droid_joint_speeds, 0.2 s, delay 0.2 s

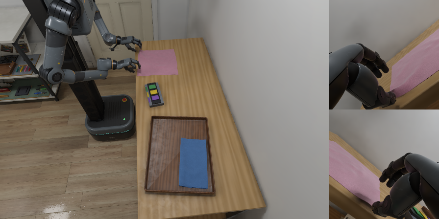R joints -30 34 -47 103 -104 -45 120, 335 -100 46, 64 0 -77, 76 8 64, 42, tips 17 17 124, 26 76 125, 6 76 124, -13 40 67. L joints -13 49 -64 104 -87 -58 122, 352 134 45, 64 0 -77, -77 8 -64, 42, tips 17 -18 123, 26 -76 125, 6 -76 125, -13 -41 66. Torso joints 766. Base. Camera 437 -1127 953, 6 58 -81, 99 -11 -1

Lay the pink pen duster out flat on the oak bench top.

[-0.24, 0.01, 0.09, 0.36, 0.34, 0.20, -0.49, 0.56, 0.000, 0.000, 0.000, 0.000, 0.000, 0.000, 0.000, 0.000, 0.000, 0.000, 0.000, 0.000, -0.16, 0.16, 0.05, 0.41, 0.35, 0.11, -0.36, 0.57, 0.000, 0.000, 0.000, 0.000, 0.000, 0.000, 0.000, 0.000, 0.000, 0.000, 0.000, 0.000, 0.000, 0.000, 0.000, 0.00]
